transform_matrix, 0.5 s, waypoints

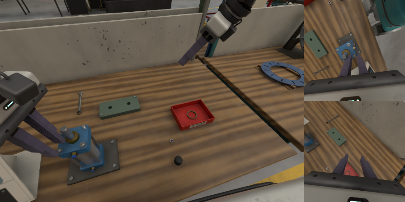R 539 -226 259, 35 35 -87, 70 -71 0, 50. L 309 184 205, 0 0 -100, -97 23 0, 21. Base. Camera 147 -16 493, 66 -14 -74, -20 -98 0
right matrix: 0.616 0.704 0.353 0.539 0.610 -0.710 0.353 -0.226 0.499 -0.002 -0.867 0.259; gripper: 0.050
left matrix: -0.228 -0.974 0.002 0.309 -0.974 0.228 -0.003 0.184 0.002 -0.002 -1.000 0.205; gripper: 0.021
base: 0.000 0.000 0.000

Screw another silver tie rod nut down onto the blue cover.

right matrix: 0.616 0.704 0.352 0.539 0.610 -0.710 0.353 -0.226 0.499 -0.003 -0.867 0.259
left matrix: 0.707 -0.708 -0.001 0.309 -0.708 -0.707 0.001 0.185 -0.001 0.000 -1.000 0.193
